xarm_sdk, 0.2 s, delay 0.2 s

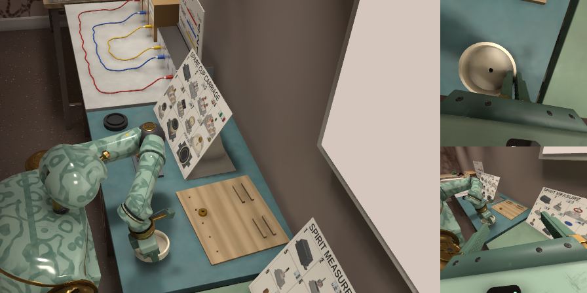R 261 -313 325, 68 70 -22, 73 -63 24, 110. L 354 24 55, 25 -2 -97, -4 -100 1, 7. Base. Camera 87 -950 1347, 31 69 -65, 94 -34 8
right.set_servo_cartesian([261.4, -312.6, 325.5, 132.5, -71.0, 95.1])
right.set_gripper_position(850)
left.set_servo_cartesian([353.9, 24.2, 55.1, 179.4, -14.7, -2.0])
left.set_gripper_position(51)
base.move(0.0, 0.0, 0.0)

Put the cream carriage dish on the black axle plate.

right.set_servo_cartesian([261.2, -312.5, 325.5, 132.4, -71.0, 95.2])
left.set_servo_cartesian([374.3, 90.3, 98.0, 179.8, -14.8, 3.3])
left.set_gripper_position(0)
base.move(0.0, -0.1, 0.0)
